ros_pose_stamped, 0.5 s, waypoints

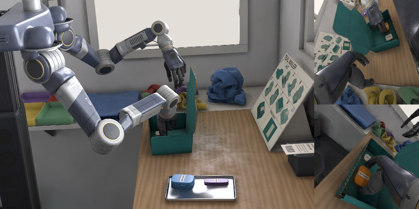R 462 5 33, 0 0 -100, 4 100 0, 75, tips 15 2 124, 24 92 126, 6 92 125, -10 41 62, -22 40 56. L 539 277 171, 7 19 -98, -36 92 15, 51, tips 15 -13 124, 24 -80 125, 6 -80 125, -10 -40 67, -22 -39 59. Base. Camera 340 -1722 810, 6 94 -34, 99 -8 -6
right_pose: {position: {x: 0.4616, y: 0.0054, z: 0.0327}, orientation: {x: 0.019, y: 1.000, z: 0.000, w: 0.001}}
right_gripper: {position: 0.0754}
right_thumb: {thumb_x: 0.0150, thumb_y: 0.0016, thumb_z: 0.1243}
right_index: {index_x: 0.0240, index_y: 0.0917, index_z: 0.1256}
right_middle: {middle_x: 0.0060, middle_y: 0.0921, middle_z: 0.1254}
right_ring: {ring_x: -0.0100, ring_y: 0.0409, ring_z: 0.0624}
right_little: {little_x: -0.0221, little_y: 0.0400, little_z: 0.0557}
left_pose: {position: {x: 0.5385, y: 0.2772, z: 0.1709}, orientation: {x: -0.179, y: 0.979, z: 0.088, w: 0.050}}
left_gripper: {position: 0.0515}
left_thumb: {thumb_x: 0.0151, thumb_y: -0.0135, thumb_z: 0.1241}
left_index: {index_x: 0.0240, index_y: -0.0798, index_z: 0.1252}
left_middle: {middle_x: 0.0061, middle_y: -0.0802, middle_z: 0.1251}
left_ring: {ring_x: -0.0103, ring_y: -0.0402, ring_z: 0.0668}
left_little: {little_x: -0.0217, little_y: -0.0389, little_z: 0.0592}
base: {forward: 0.0000, left: 0.0000, turn_left: 0.000}

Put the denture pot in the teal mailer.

right_pose: {position: {x: 0.4646, y: 0.0056, z: 0.1090}, orientation: {x: 0.019, y: 1.000, z: 0.000, w: 0.001}}
right_gripper: {position: 0.0756}
right_thumb: {thumb_x: 0.0151, thumb_y: 0.0016, thumb_z: 0.1244}
right_index: {index_x: 0.0239, index_y: 0.0919, index_z: 0.1256}
right_middle: {middle_x: 0.0060, middle_y: 0.0920, middle_z: 0.1253}
right_ring: {ring_x: -0.0100, ring_y: 0.0411, ring_z: 0.0652}
right_little: {little_x: -0.0219, little_y: 0.0397, little_z: 0.0588}
left_pose: {position: {x: 0.5384, y: 0.2771, z: 0.1710}, orientation: {x: -0.179, y: 0.979, z: 0.088, w: 0.050}}
left_gripper: {position: 0.0516}
left_thumb: {thumb_x: 0.0146, thumb_y: -0.0128, thumb_z: 0.1246}
left_index: {index_x: 0.0237, index_y: -0.0790, index_z: 0.1252}
left_middle: {middle_x: 0.0059, middle_y: -0.0801, middle_z: 0.1251}
left_ring: {ring_x: -0.0104, ring_y: -0.0406, ring_z: 0.0672}
left_little: {little_x: -0.0212, little_y: -0.0392, little_z: 0.0589}
base: {forward: 0.0000, left: 0.0002, turn_left: 0.000}
